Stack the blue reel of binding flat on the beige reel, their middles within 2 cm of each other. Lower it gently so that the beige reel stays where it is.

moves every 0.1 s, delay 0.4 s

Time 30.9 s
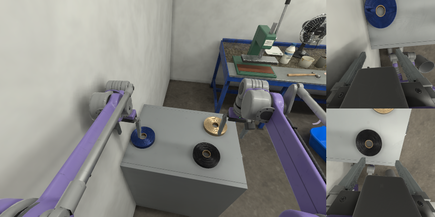C544 R567642353500600500598500483080e545565252 L458645356500600500598500482080e454560255

hold
R502500497 L502503503501500500500
R505500492 L505509507503500499495
R510500484 L509516513507500499500
R516500477 L513522520511500498493
R516500477 L515525524514500497500
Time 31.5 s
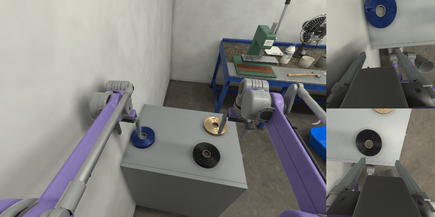C544 R568642353500600500598500483080e545565252 L458646357500600500598500482080e454560255

R512500483 L517524525515500497500
R506500491 L517523525516500497500
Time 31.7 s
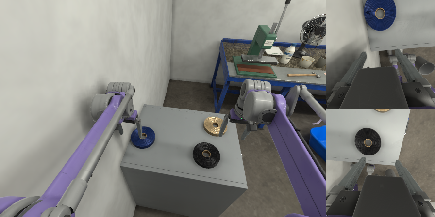C544 R570642349500600500598500482080e545564249 L461649360501600505598500482075e454560256

R502500496 L516522525517500497500
L516523525517500497500
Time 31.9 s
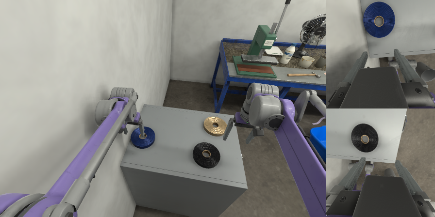C544 R573642344500600500598500482080e545562245 L464655365503599515598500482070e454560257

L516523524516500497500
L515526523515500497500
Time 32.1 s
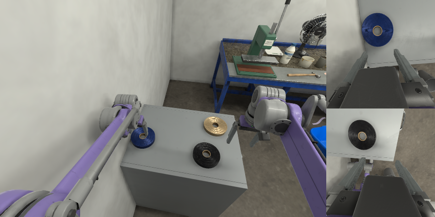C544 R575642342500600500598500482080e545562244 L467658369504597523598500482070e455561258

L514529521514500497500
L510526515511500498500
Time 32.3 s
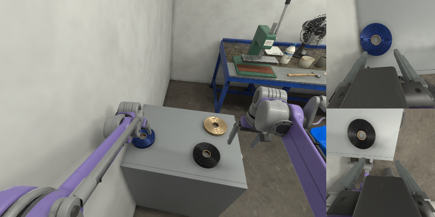C544 R575642342500600500598500482080e545561243 L470663374506593536598500482070e455561259

L505520507506500499500
L502513502
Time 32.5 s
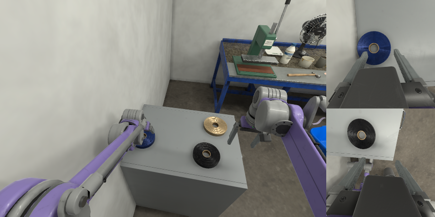C544 R575642342500600500598500482080e545561243 L474670381509587549598500482070e456563264

hold
hold
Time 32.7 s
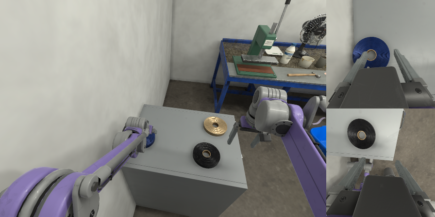C544 R575642342500600500598500482080e545561243 L476675384510583555598500482070e457564267

L499501499
L498506499
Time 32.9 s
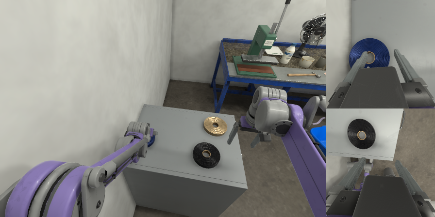C544 R575642342500600500598500482080e545561243 L477679385510581558598500482070e458567271

L497511500
L498514500
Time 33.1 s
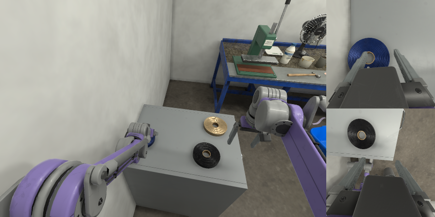C544 R575642342500600500598500482080e545561243 L477680385510581558598500482070e458567271

L500515500
L501514499
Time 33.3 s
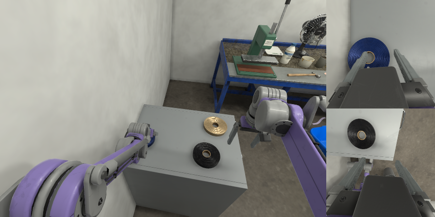C544 R575642342500600500598500482080e545561244 L477680385510581558598500482070e458567271

L500514499
L500513500
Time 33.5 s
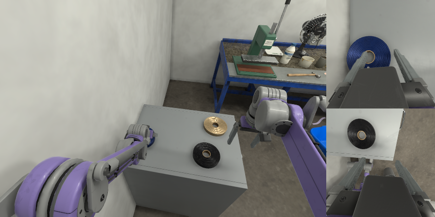C544 R575642342500600500598500482080e545561243 L476683385510581558598500482070e458568273

L500511500
hold
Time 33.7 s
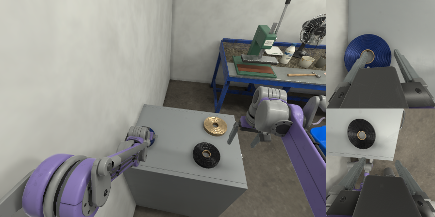C544 R575642342500600500598500482080e545561243 L476687385510581558598500482070e458570276

L500502500
L500500500500500500460
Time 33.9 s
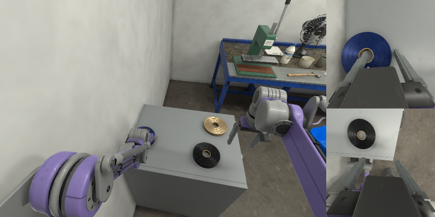C544 R575642342500600500598500482080e545561243 L476689385510581558598500482070e459570277

L500500500500500500460
L500500500500500500460
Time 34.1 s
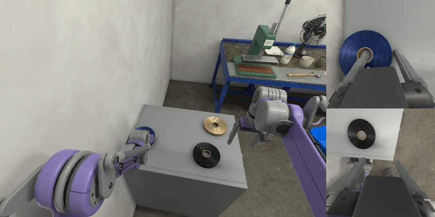C544 R575642342500600500598500482080e545561243 L476691384510581558598500482070e459572279

L500500500500500500460
L500500500500500500490
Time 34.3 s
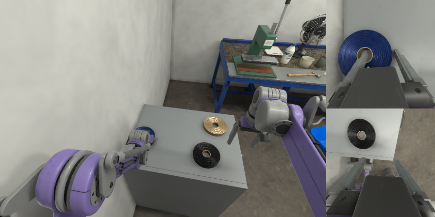C544 R575642342500600500598500482080e545561243 L476691385510581558598500482067e459572279

L500500500500500500490
L500500500500500500490
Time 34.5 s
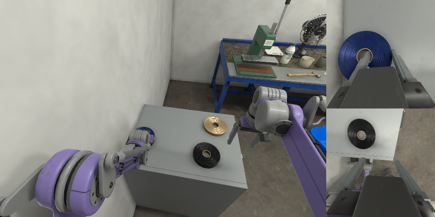C544 R575642342500600500598500482080e545561243 L476691385510581558598500482055e459572279

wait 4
L500494500
L501487500
L503477500
L505469500
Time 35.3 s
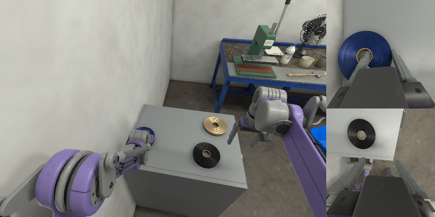C544 R575642342500600500598500482080e545561243 L476691385510581558598500482055e459572279

L507473500
L508482501
